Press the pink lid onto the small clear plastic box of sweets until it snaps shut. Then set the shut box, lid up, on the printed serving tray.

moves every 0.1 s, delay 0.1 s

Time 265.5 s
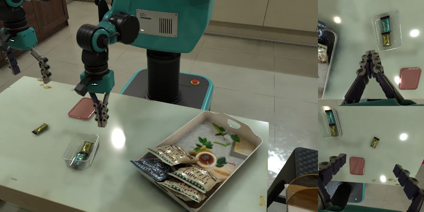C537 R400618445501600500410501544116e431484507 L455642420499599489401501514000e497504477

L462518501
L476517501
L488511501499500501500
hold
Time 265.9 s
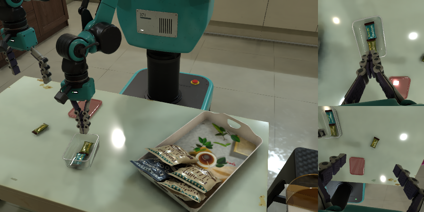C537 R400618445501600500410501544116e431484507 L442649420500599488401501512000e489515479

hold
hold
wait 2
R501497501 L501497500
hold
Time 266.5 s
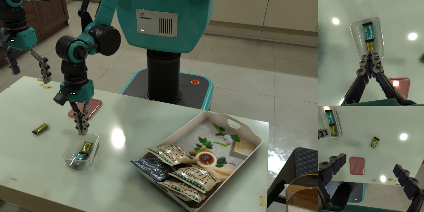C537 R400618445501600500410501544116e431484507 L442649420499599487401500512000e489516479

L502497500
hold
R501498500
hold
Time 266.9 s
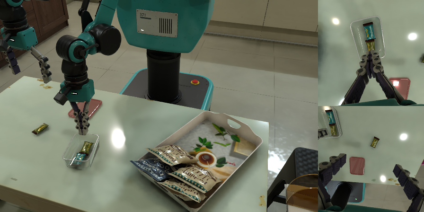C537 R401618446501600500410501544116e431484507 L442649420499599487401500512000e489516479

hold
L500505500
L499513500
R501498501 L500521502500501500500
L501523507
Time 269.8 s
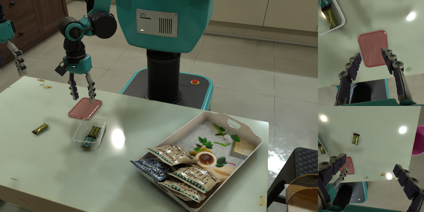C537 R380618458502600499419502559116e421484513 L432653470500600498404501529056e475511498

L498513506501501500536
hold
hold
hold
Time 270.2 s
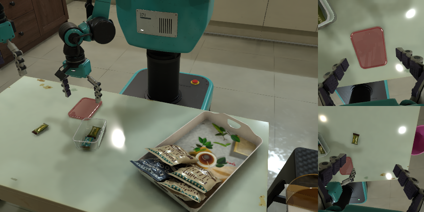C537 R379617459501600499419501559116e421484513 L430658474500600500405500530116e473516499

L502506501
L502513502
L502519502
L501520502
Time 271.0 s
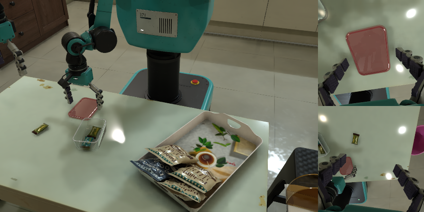C537 R380617459501600499419501559116e421484513 L430667474500600500405500530116e471524498

hold
L501499500500500500463
hold
hold
hold
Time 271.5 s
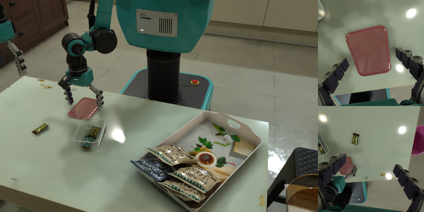C537 R380617459501600499419501559116e421484513 L430667474500600500405500530112e471524498

hold
hold
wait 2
L500489500
L500478500500500500500
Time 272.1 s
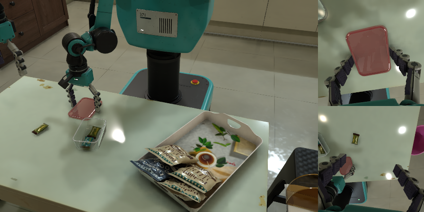C537 R380617459501600499419501559116e421484513 L430667474500600500405500530092e472524498

L501463497500499500500
L504455492500497500500
L509459476500495500500
L514470460500493500500
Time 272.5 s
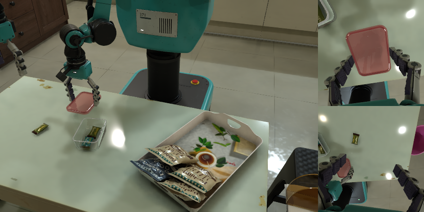C537 R380617459501600499419501559116e421484513 L430658473500600500404500529092e473515498

L518483447500492500500
L520492443500492501500
L521496441499493501500
L520498441499493500500
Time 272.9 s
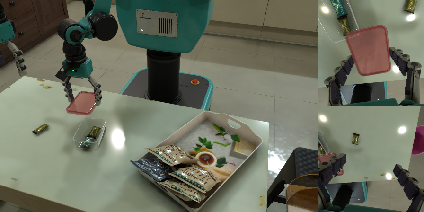C537 R380618459501600499419501559116e421484513 L436650458500600501402500521092e480510491

L519499444499494500500
L517499450499495500500
L513499460499496500500
L510498471
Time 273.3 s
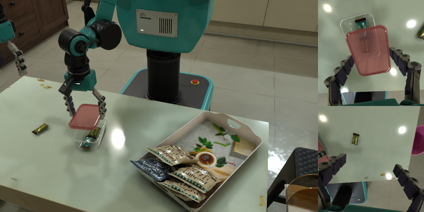C537 R380617459501600499419501559116e421484513 L441650441500600501401500515092e487513482

L506498483
hold
hold
hold
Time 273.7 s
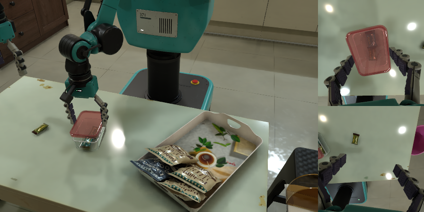C537 R380617459501600499419501559116e421484513 L444650431500600501401500512092e489515479

hold
L500503502
L499508504
L499511504
L500511503
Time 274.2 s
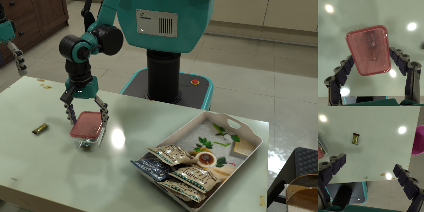C537 R380617459501600499419501559116e421484513 L444651431500600500401500512092e489516479

L501510501
L501509501
L501508500
L501508501
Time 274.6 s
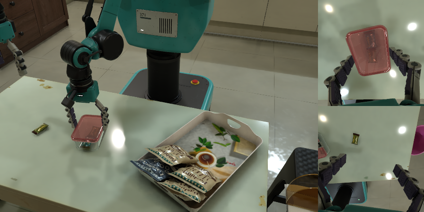C537 R380617459501600499419501559116e421484513 L444655432500600500401500512092e488519479

L501509501
L501510501
hold
hold
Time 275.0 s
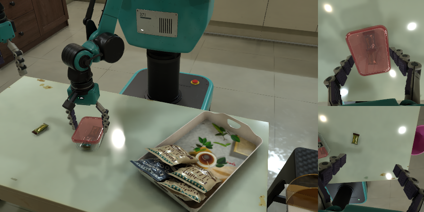C537 R380617459501600499419501559116e421484513 L444657432500600501401500512092e488521478

L501507500
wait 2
L501503500
L501500500500500500518
L501499500
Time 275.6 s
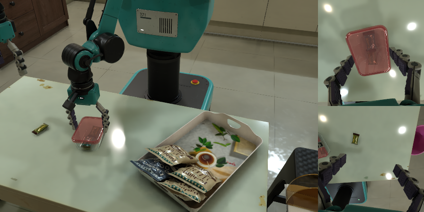C537 R380617459501600499419501559116e421484513 L444657432500600501401500512092e488521478

L501498500
hold
R503498500 L501494501
R510502496499498500500 L500488501
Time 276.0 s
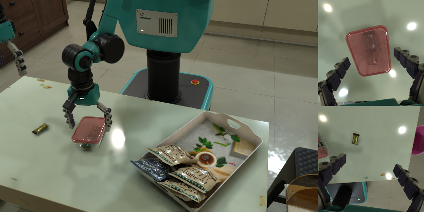C537 R380617459501600499419501559116e421484513 L444657432500600501401500512110e488521478

R521506492499496501500 L500480501
R535513487498493501500 L501466501
R547517483498491502500 L504454500
R555521480497488502500 L516448497
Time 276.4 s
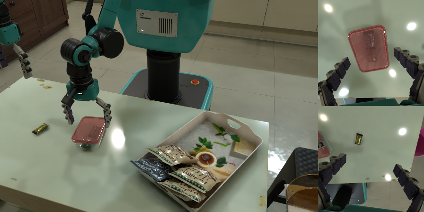C537 R385620456500600498417501556116e423484511 L444652432500600501401500512110e489516479

R558522478497486502500 L532451493
R558522477496485502500 L550464489
R558522475496485501500 L563478486
R559523474495485501500 L570489485
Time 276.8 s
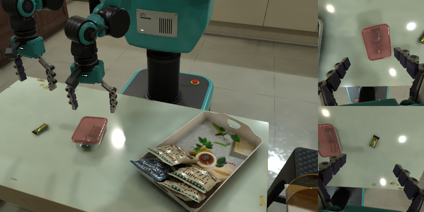C537 R404628449498600495410500543116e431488503 L452636430500600501401500512110e495501480

R559524474496485501500 L571494485
R558524475496485501500 L570496485500496499500
R556524476496486500500 L569496486500492499500
R552524478496489500500 L570495485500488499500
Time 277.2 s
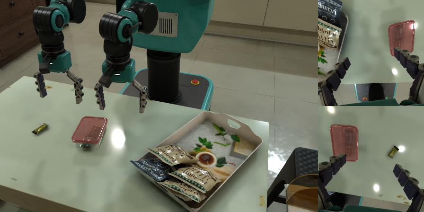C537 R421635441497599490404500528116e441495495 L473633425499600501401499512110e507495475

R546524481497492499500 L571494485500486499500
R535522487 L571494485500484499500
R523518491 L570494487500482499500
R512511496 L569495488500481499500
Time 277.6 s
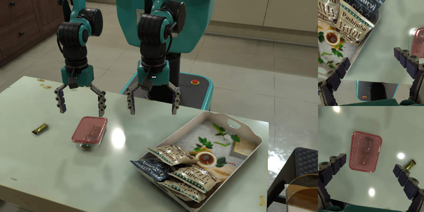C537 R438644433498599486401501516116e450503490 L497632420499600501400499498110e520492471

L568495489500480499500
L569496488500480499500
L569496488499480499500
L570496486499480499500
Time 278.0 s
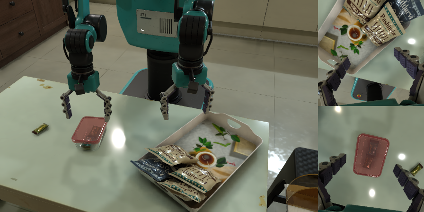C537 R443648431499599486401501515116e451506488 L523631415499600501404499473110e533490468

R500499500 L569495486500479499500
L569494485500479499500
L568495486500480499500
L569495486500480499500
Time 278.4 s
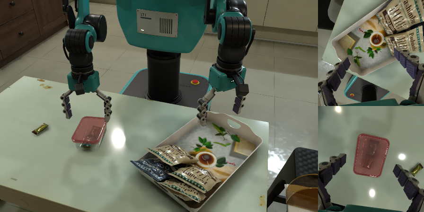C537 R443648431499599486401501515116e451506488 L547630410499600501413500450110e547490467

L570496486500481499500
L570495486500482499500
L569494486499483499500
L565493487499484499500
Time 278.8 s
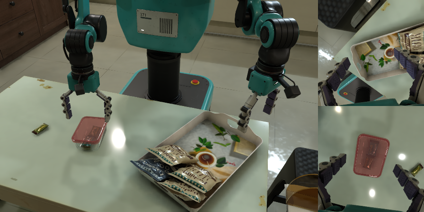C537 R443648431499599486401501515116e451506488 L570629405499600501427500432110e560492467

L560494487499486499500
L548495490500489499500
L535496493500493499500
L520497496499496499500
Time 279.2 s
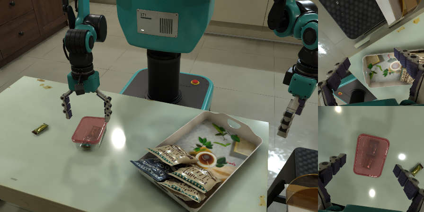C537 R443648431499599486401501515116e451506488 L591628400499600501440500420110e571495468

hold
hold
hold
hold
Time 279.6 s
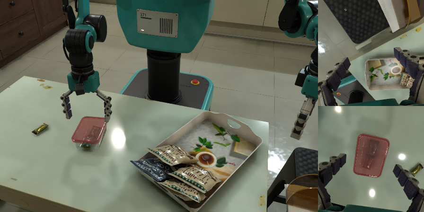C537 R443648431499599486401501515116e451506488 L596627399500600500442500418110e573496468

hold
hold
R499499501 L498497502
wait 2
R499498501
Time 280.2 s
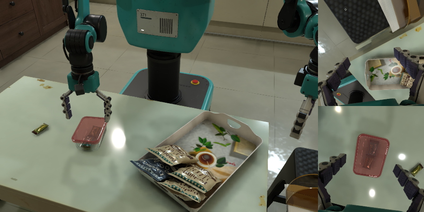C537 R443649431499599486401501515116e451507488 L596627399500600500442500418110e573496468

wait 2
R500507500
R500516500
R500522500
R500522499
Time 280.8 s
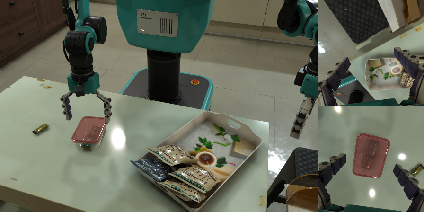C537 R443651431499599486401501515116e451509487 L596627399500600500442500418110e573496468

R500517499
R500512500
R500507501
R500502501
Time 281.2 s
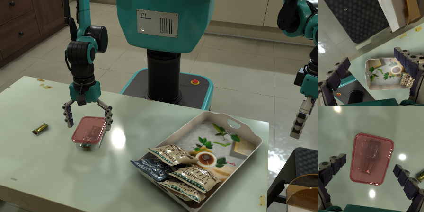C537 R443658431499599486401501515116e451515485 L596627399500600500442500418110e573496468

hold
R500499500500500500463
hold
hold
